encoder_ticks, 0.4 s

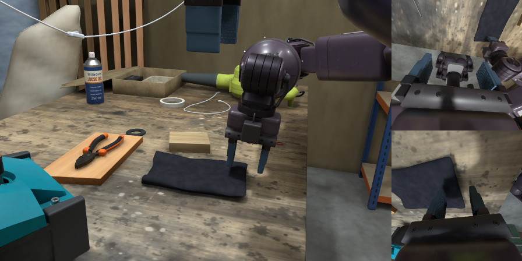R joints 103 64 -62 131 -105 94 -4, 602 -110 50, 10 1 -100, -99 -6 -10, 50. L joints 148 65 -75 113 -66 97 -97, 632 71 300, 0 0 -100, 0 -100 0, 94. Torso joints 53. Camera 521 518 344, 27 -90 -35, -96 -29 2
3219,2776,1346,3536,849,3114,1997,50,3734,2783,1192,3331,1301,3153,942,94,53

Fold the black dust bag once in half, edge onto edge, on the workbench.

3203,2767,1318,3523,813,3090,1994,50,3733,2783,1191,3331,1301,3153,942,94,53
